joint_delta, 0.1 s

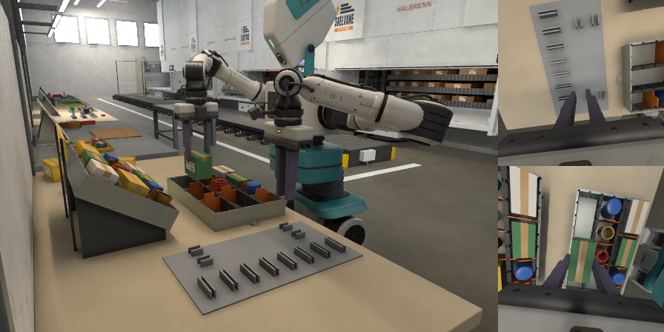R joints 120 6 -108 81 -58 82 -30, 450 13 1012, 0 -1 -100, -99 -13 0, 53. L joints 100 83 -82 123 101 -104 -132, 337 372 987, 0 0 -100, 12 -99 0, 24. Torso joints 330. Base. Camera 747 1058 1259, -40 -88 -25, -91 41 1

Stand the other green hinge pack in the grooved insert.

R489463491478502481511490 L499501499501500502500500 T501 B500500500
